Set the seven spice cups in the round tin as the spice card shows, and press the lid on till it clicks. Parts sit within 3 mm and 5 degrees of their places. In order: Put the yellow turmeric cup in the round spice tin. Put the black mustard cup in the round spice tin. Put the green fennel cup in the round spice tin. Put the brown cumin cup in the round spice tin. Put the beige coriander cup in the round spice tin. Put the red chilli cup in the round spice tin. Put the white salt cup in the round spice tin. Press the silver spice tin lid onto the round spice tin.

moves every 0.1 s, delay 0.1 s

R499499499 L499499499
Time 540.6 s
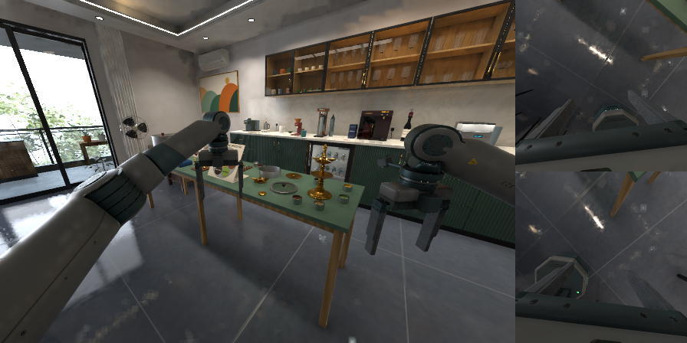C518 R585580335500600500600500507128e647550291 L466573394500600500600500507128e422540329 E495518

R499498499 L499498499
R499495499e499497501 L499495499e503496500
R499490499e499492501 L499491498e502492500
R499485499e499487501 L499486498e502487501
R499480499e499482501 L499481498e502483501
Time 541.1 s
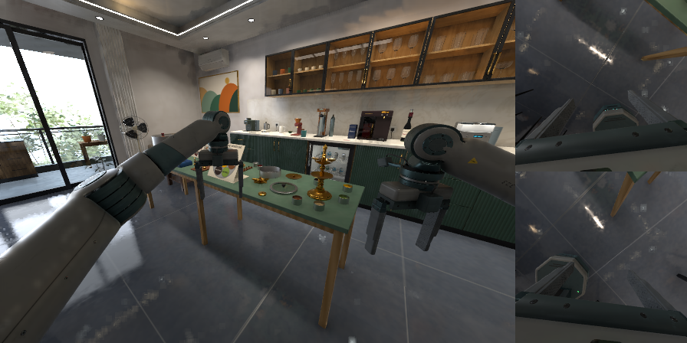C518 R585579335500600500600500507128e647550291 L466573394500600500600500507128e422539329 E495518

R499476499e499478501 L499476499e503478501
R499472499e499474501 L499472499e503473501
R499467499e499471502 L499467499e504469500
R499463499e498468503 L499463498e505466500
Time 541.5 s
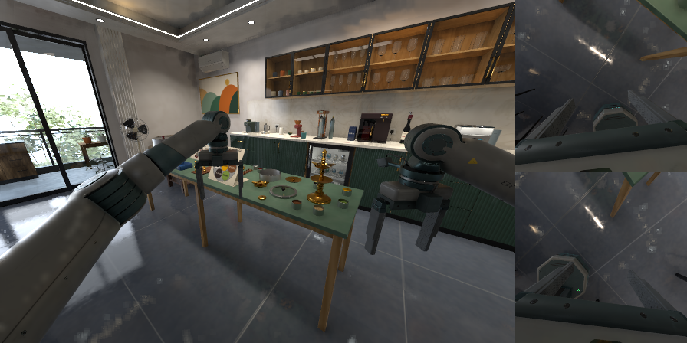C518 R585580335500600500600500507128e647551291 L465573394500600500600500507128e422541329 E495518

R499463499e498468503 L499463498e505466500
R499465498e498469502 L499465498e504468500
R499468498e499471502 L499468499e504470500
R499469499e499471501 L499470499e503471500
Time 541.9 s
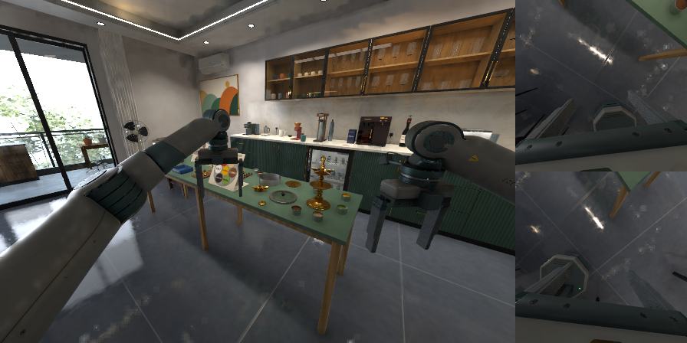C518 R585578335500600500600500507128e647549292 L465571394500600500600500507128e422539329 E495518

R499471499e499472501 L499472499e503472501
R499469499e499471502 L499470498e503471500
R499470499e499472502 L499470498e503471500
R499471499e499473501 L499471498e503472500
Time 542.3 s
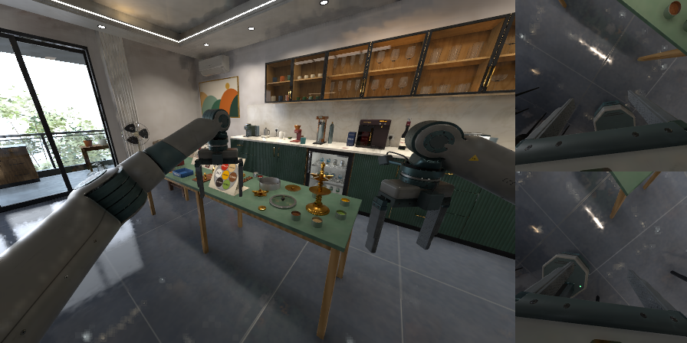C518 R585578335500600500600500507128e647549292 L466571394500600500600500507128e422539329 E495518

R499472499e499474502 L499472498e503473500
R499473499e499474501 L499473499e503474501
R499471499e499473502 L499471499e503472501
R499469498e499471502 L499470498e503471501
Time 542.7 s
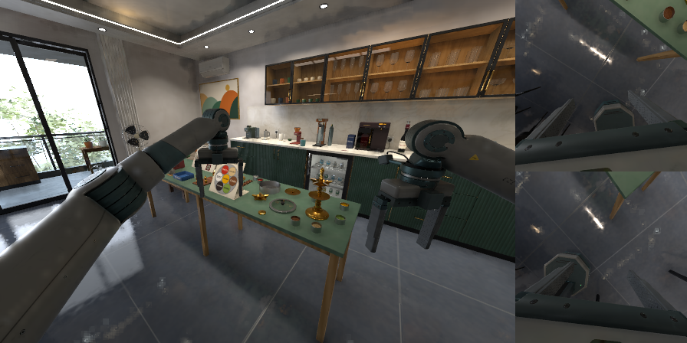C518 R585578335500600500600500507128e646550292 L465571394500600500600500508128e422540329 E495518

R499468498e499470501 L499468498e503470500
R499469498e499471501 L499470498e503471500
R499471499e499472501 L499471498e504472500
R499474499e499475502 L499475499e503475501
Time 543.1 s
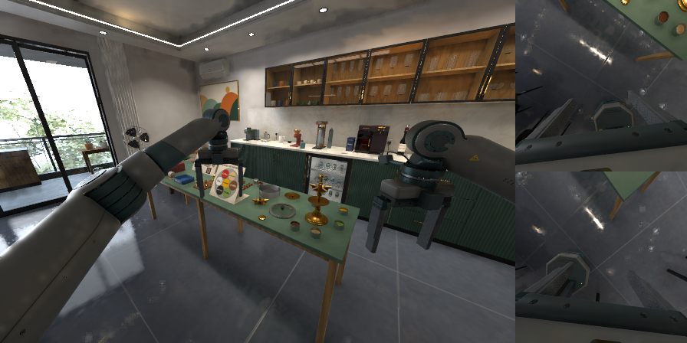C518 R585578335500600500600500507128e647550292 L466571394500600500600500507128e422540329 E495518

R499473499e499474502 L499473499e503474501
R499470499e499472502 L499471499e503472501
R499469499e499471502 L499469498e503470501
R499468498e499470502 L499468498e503469500
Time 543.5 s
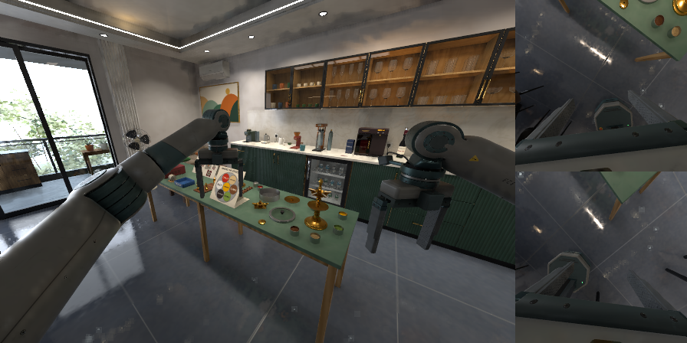C518 R585578335500600500600500507128e647551291 L466571394500600500600500507128e422540329 E495518

R499468498e499470502 L499468498e503469500
R499467499e499469502 L499467498e504469500
R499468499e499470502 L499469498e504470500
R499470499e499472502 L499471498e504472500
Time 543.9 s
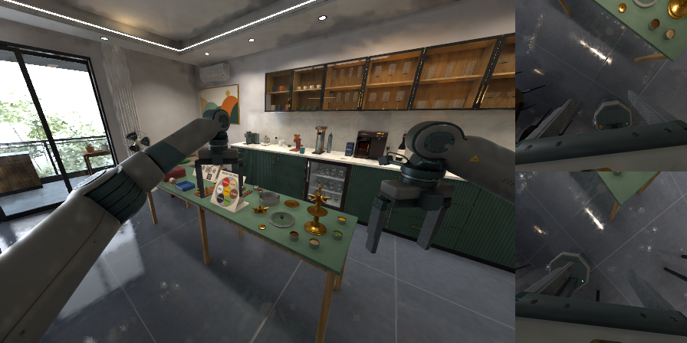C518 R585578335500600500600500507128e647551291 L466571394500600500600500508128e422540329 E495518

R499472498e499474502 L499473498e504473500
R499474498e499475502 L499474498e503475501
R499474498e499474501 L499474498e503474501
R498476499e500475501 L499476498e502476501
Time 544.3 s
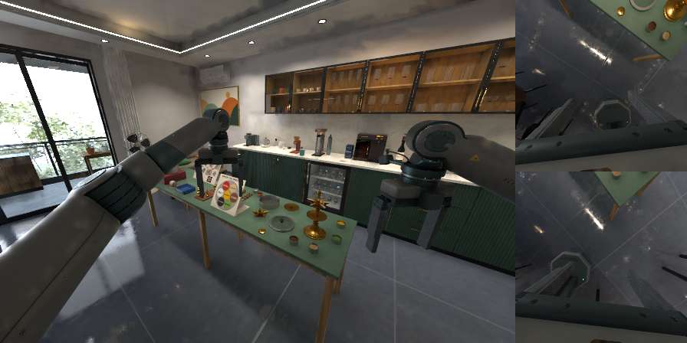C518 R585578335500600500600500507128e647550291 L466571393500600500600500507128e422540329 E495518

R498479499e500477501 L499479498e501478501
R499483499e500482501 L499483498e503483501
R499488499 L499488499e503488500
hold
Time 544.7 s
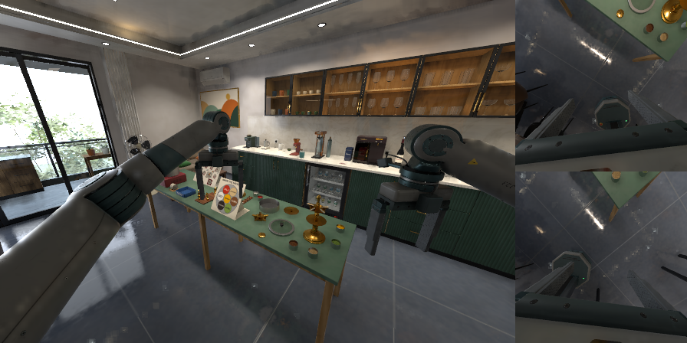C518 R585580335500600500600500507128e647551291 L466573393500600500600500508128e421541329 E495518

hold
L499498498
hold
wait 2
B502501499
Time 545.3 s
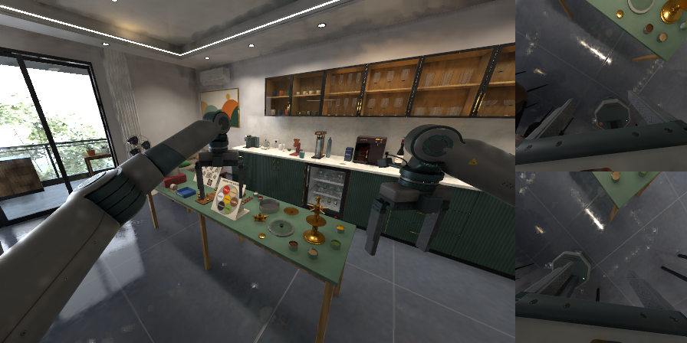C518 R585580335500600500600500507128e647550291 L466573393500600500600500507128e421540329 E495518

B505503498
B508504496
B511506495
B514507494
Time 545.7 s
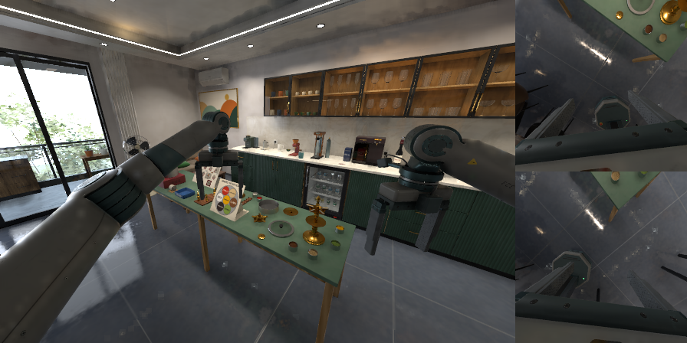C518 R585580335500600500600500507128e647550291 L465573394500600500600500507128e421540329 E495518

B518509492
B521510491
B523512490
B526513489
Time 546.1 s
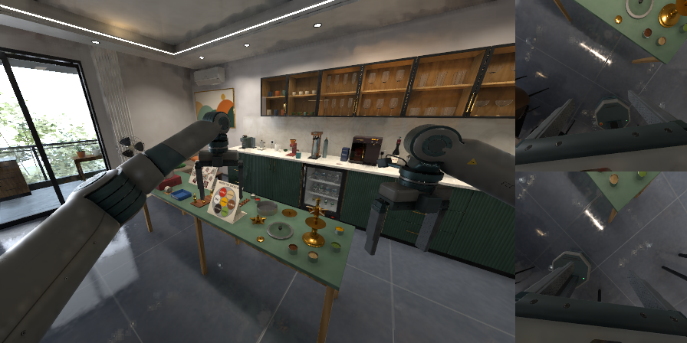C518 R585580335500600500600500507128e647550291 L465573394500600500600500507128e421540329 E495518

B529515487
B532516486
B534517484
B537518483
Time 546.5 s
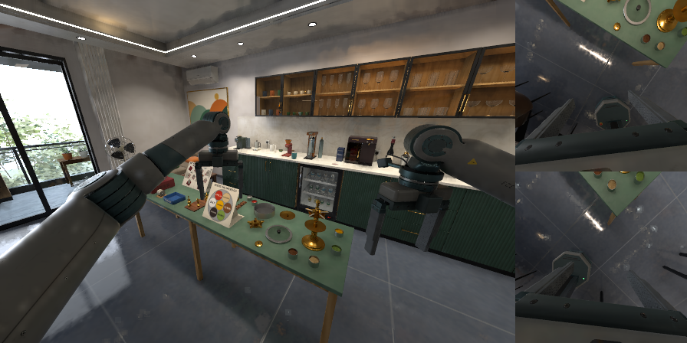C518 R585580335500600500600500507128e647550291 L466573394500600500600500508128e421540329 E495518

B539520483
B542521482
B544522480
B546523479
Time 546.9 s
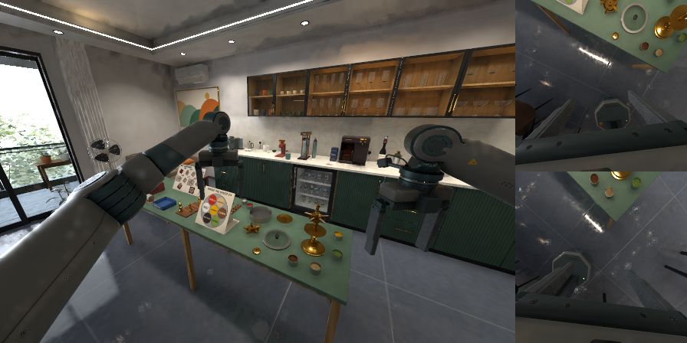C518 R585580335500600500600500507128e648550290 L466573394500600500600500507128e422540326 E495518

B548524479
B550525478
B552525477
B553526477
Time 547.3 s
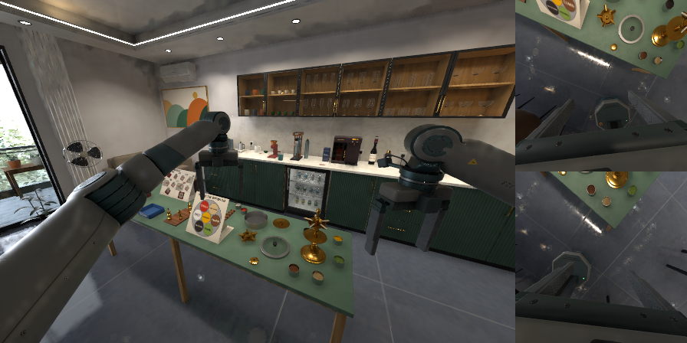C518 R585580335500600500600500507128e648550290 L466573394500600500600500508128e422540326 E495518

B555527476
B556528475
B557528475
B557528475
